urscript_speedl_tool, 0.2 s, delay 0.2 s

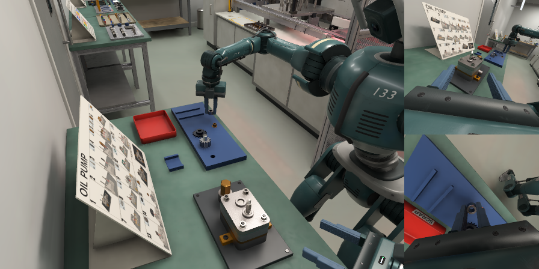R 25 562 969, -1 100 1, 99 1 -16, 21. L 222 493 333, -75 13 65, 66 1 75, 75. Base. Camera 631, -1 57 82, 100 2 0

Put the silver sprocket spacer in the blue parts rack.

speedl(in_tool([0.000, 0.000, 0.038, 0.00, 0.00, 0.00]), a=5) # right
rq_move(227) # right
speedl(in_tool([0.000, 0.000, 0.000, 0.00, 0.00, 0.00]), a=5) # left
rq_move(81) # left
set_base([0.000, 0.000, 0.00])
